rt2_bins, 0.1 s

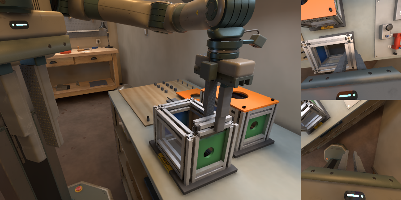R 466 -281 273, 0 0 -100, 0 -100 0, 20. L 697 -8 184, 0 0 -100, 67 -75 0, 29. Base. Camera 671 -416 422, -30 86 -41, 95 32 -3

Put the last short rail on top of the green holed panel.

0 128 128 128 128 128 128 216 128 128 126 128 128 128 219 128 128 128
